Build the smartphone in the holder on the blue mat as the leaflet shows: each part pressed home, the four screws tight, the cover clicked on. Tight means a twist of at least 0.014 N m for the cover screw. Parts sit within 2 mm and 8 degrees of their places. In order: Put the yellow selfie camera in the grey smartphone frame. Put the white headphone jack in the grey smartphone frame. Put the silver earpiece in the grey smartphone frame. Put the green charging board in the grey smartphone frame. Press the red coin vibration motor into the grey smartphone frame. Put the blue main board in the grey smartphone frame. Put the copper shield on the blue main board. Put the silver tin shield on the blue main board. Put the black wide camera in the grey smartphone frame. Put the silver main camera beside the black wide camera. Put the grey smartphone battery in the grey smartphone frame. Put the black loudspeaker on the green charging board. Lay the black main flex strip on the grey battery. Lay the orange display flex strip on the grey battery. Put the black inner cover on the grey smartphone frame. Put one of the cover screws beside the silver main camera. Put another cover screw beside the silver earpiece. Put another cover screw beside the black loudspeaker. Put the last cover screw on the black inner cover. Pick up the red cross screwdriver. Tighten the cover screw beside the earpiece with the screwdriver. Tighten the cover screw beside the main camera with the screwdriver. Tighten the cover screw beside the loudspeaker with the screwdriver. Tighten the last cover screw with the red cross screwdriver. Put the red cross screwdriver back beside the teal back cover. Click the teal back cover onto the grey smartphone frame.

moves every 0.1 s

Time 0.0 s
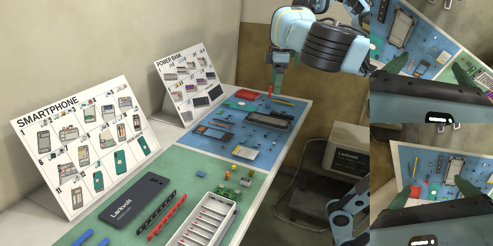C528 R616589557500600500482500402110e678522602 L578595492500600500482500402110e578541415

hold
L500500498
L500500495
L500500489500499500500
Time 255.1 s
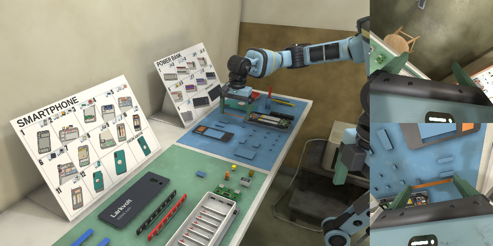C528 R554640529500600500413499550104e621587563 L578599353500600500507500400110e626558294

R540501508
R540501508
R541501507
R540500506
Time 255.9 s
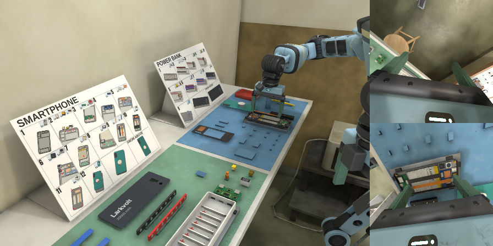C528 R588641534500600501414500551104e650581578 L578599353500600500507500400110e626558294

R521507504
R512510502
R506510501
R501507500
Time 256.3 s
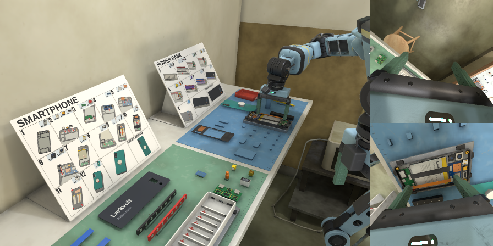C528 R593644535500600500414500551104e655579580 L578599353500600500507500400110e626558294

R500504500
hold
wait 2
R499500500
R499501500
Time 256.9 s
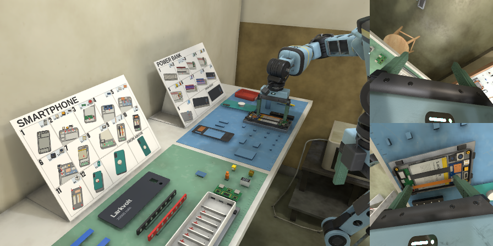C528 R593645535500600500414500551104e655579580 L578599353500600500507500400110e626558294

R499501500
R499501500
hold
hold
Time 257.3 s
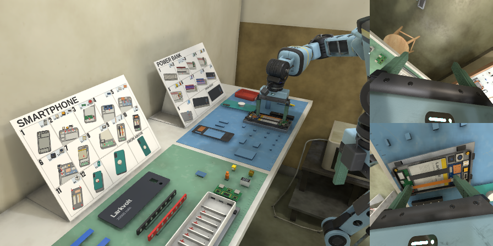C528 R593645535500600500414500551104e655580580 L578599353500600500507500400110e626558294

R500500500500501501506
hold
R500500500500500500500
R500500500
hold
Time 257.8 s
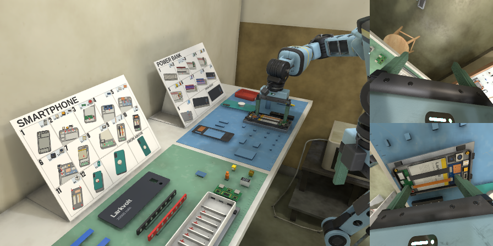C528 R593645535500600500414500551110e655580580 L578599353500600500507500400110e626558294

hold
R500499500
R500498500
R500498500
hold
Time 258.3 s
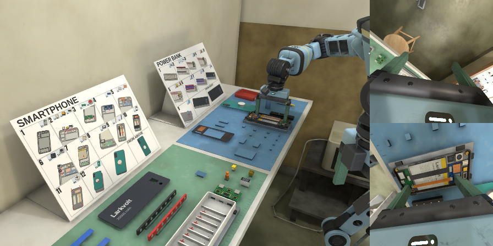C528 R593645535500600500414500551110e655579580 L578599353500600500507500400110e626558294

R500499500500500500497
hold
R500500500500500500497
hold
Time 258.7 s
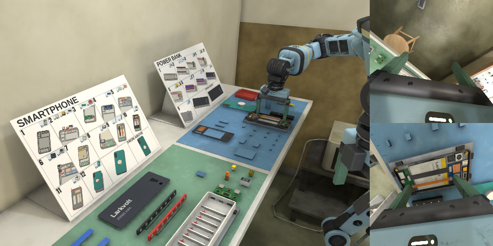C528 R593645535500600500414500551104e655579580 L578599353500600500507500400110e626558294

R500501500500500500497
hold
R500500500500500500497
hold
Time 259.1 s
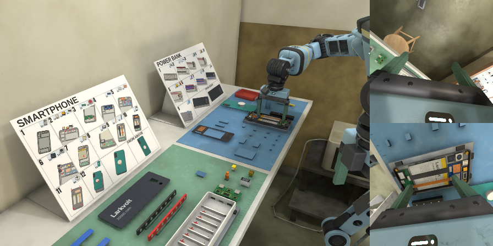C528 R593645535500600500414500551098e655579580 L578599353500600500507500400110e626558294

R500500500500500500497
hold
R500500500500500500497
hold
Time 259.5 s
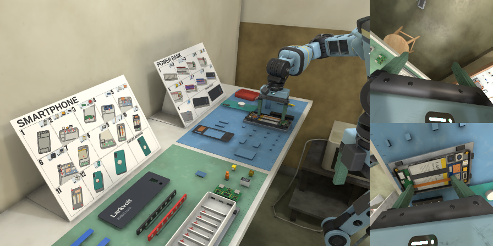C528 R593645535500600500414500551092e655579580 L578599353500600500507500400110e626558294

R500500500500500500497
hold
R500500500500500500497
hold
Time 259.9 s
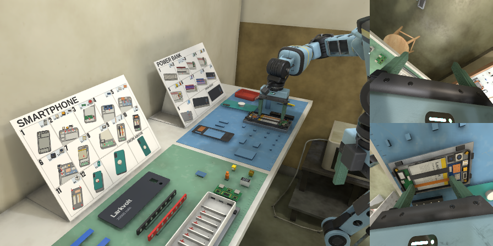C528 R593645535500600500414500551086e655579580 L578599353500600500507500400110e626558294

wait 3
R500501500
R500502500
R500503500
hold
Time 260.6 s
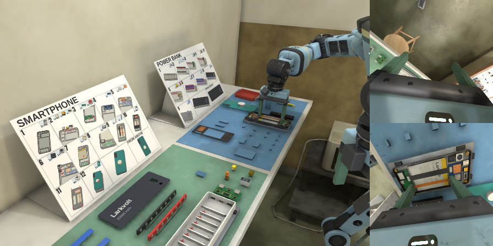C528 R593646535500600500414500551086e655580580 L578599353500600500507500400110e626558294

R500503500
R500503500
R500504500
R500505500
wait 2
R500504500
R500503500
R500501500
R500500500
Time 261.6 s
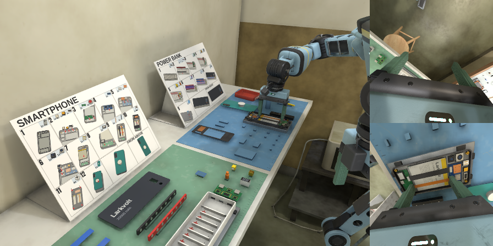C528 R593646535500600500414500551086e655580580 L578599353500600500507500400110e626558294

hold
hold
R500499500
R500497500
R500493500
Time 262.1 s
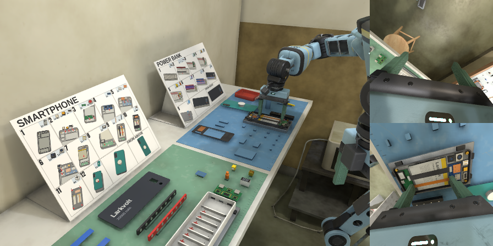C528 R593645535500600500414500551086e655580580 L578599353500600500507500400110e626558294

R499490499
R494491497500499500500e493497500
R488493495500497500500
R482496494500492500500
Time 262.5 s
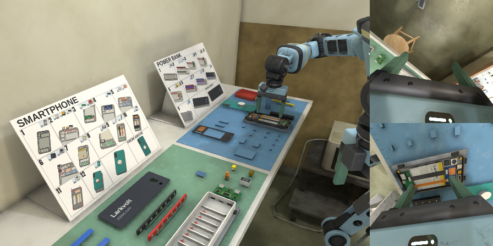C528 R589641534500600500412499548086e652579579 L578599353500600500507500400110e626558294

R480499492500486499500
R479500491500484500500
R479500491500484500497
R478499491500483500500
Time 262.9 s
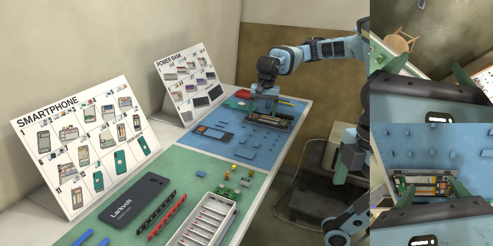C528 R580641530500600500403500526083e643583576 L578599353500600500507500400110e626558294

R478499490500483500500
R478500491500484500500
R478500492500484500500
R479500492500483501500
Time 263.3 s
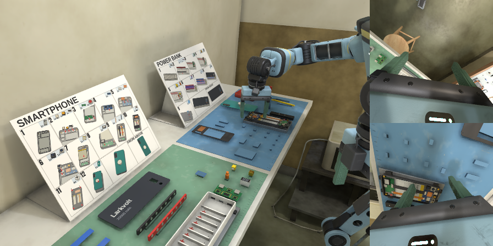C528 R570641526500600500400500501083e634585572 L578599353500600500507500400110e626558294

R480500492500483501503
R479500491500484500500
R478500491500484500497
R479500491500484500500
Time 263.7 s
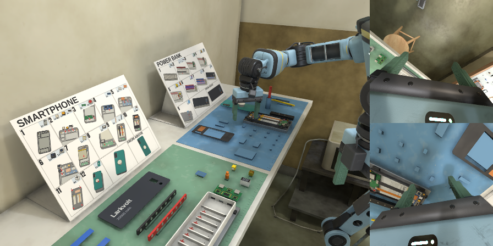C528 R561641522500600500403500476082e625586567 L578599353500600500507500400110e626558294

R478500492500483501500
R478501492500483501500
R479501492500484500500
R479500491500484500500
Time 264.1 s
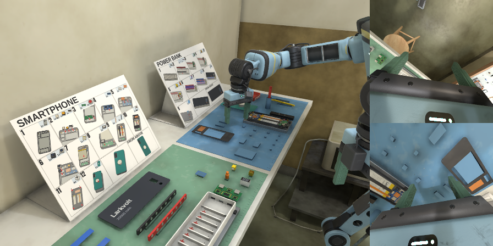C528 R552641519500600500412500452082e617586561 L578599353500600500507500400110e626558294

R480500491500484500500
R480500491500484501500
R479500491500484501500
R479500491501484500500
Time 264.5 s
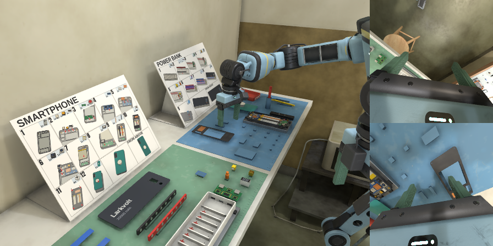C528 R542641515500600500426500432082e610586555 L578599353500600500507500400110e626558294

R479500490501483500500
R479500491500483500500
R478500492500484500500
R479502492500487501500
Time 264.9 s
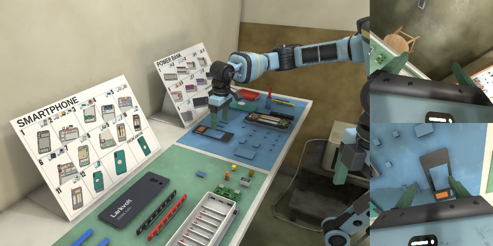C528 R533641511500600500445500416082e602584547 L578599353500600500507500400110e626558294

R481504492500491501500
R487510494
R493513497500499500500
R497514499
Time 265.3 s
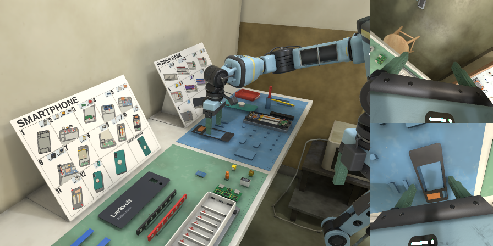C528 R528645509500600500451500413082e598585541 L578599353500600500507500400110e626558294

R499511500
R500508500
R500505499
hold
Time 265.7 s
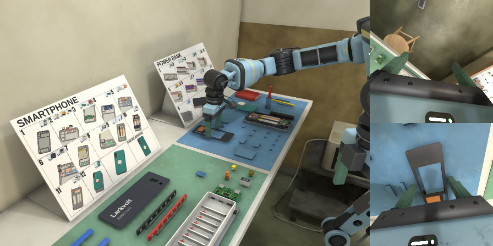C528 R528649509500600500450500413082e598586539 L578599353500600500507500400110e626558294

hold
hold
R500500500500500500497
R500501500
R500502500
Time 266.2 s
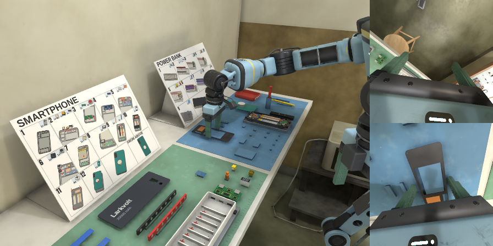C528 R528649509500600500450500413079e598586539 L578599353500600500507500400110e626558294

R499503500
hold
R500502500
R500501500500500500503
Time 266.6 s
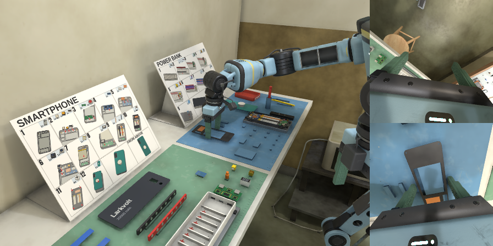C528 R528650509500600500450500413081e598587539 L578599353500600500507500400110e626558294

hold
R500500500500500500497
R500500500
hold
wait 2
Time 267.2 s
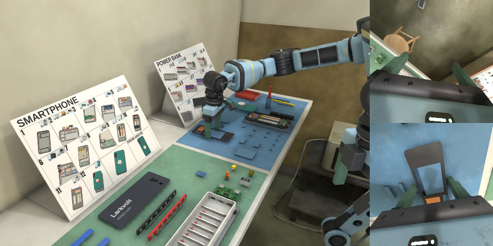C528 R528650509500600500450500413079e598587539 L578599353500600500507500400110e626558294

R500500500500500500496
hold
R500500500500500500496
hold
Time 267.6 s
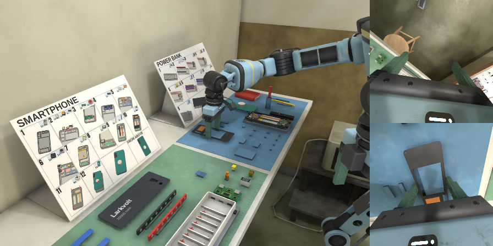C528 R528650509500600500450500413072e598587539 L578599353500600500507500400110e626558294

R500500500500500500496
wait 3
R500497500
R500494500
R500488500
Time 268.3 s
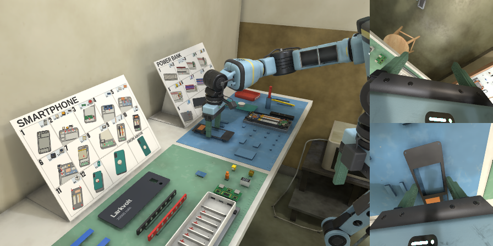C528 R528648509500600500450500413072e598586539 L578599353500600500507500400110e626558294

R501483500
R507480503
R516482506
R524489510
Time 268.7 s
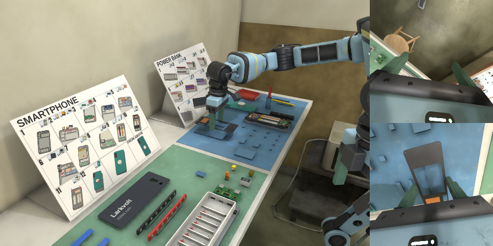C528 R532640510499600500450500413072e600583544 L578599353500600500507500400110e626558294

R530496512
R531500512
R531501513
R531501513500501499500
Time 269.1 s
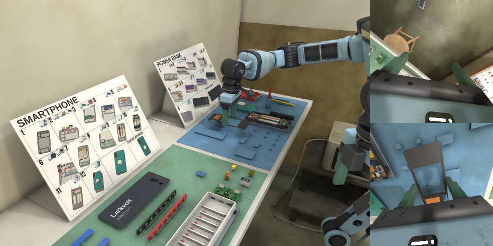C528 R546640516499600500450500413072e610584556 L578599353500600500507500400110e626558294

R533501512
R533500512
R533501512500500500500
R533501512
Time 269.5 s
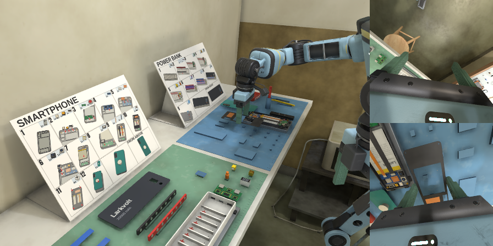C528 R560640521499600501450500414072e621583565 L578599353500600500507500400110e626558294

R531501512
R531500513500501499500
R531500514
R531500513
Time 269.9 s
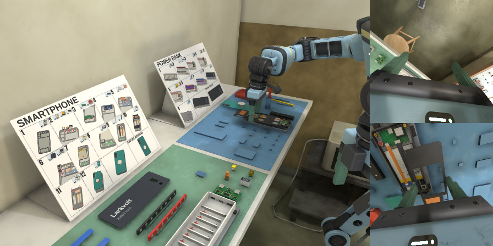C528 R574640527500600501449501414072e633582573 L578599353500600500507500400110e626558294

R531501512
R530501511
R527501510
R520505508
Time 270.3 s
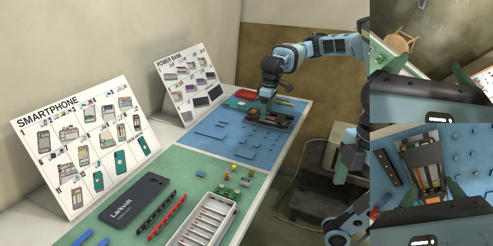C528 R586641531500600501449500414072e646578578 L578599353500600500507500400110e626558294

R513510506
R506511503
R502508500
hold
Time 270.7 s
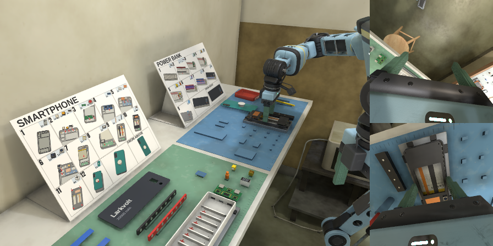C528 R589645532500600501449501414072e649578579 L578599353500600500507500400110e626558294

hold
hold
hold
R499500500500501500500
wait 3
R499500499
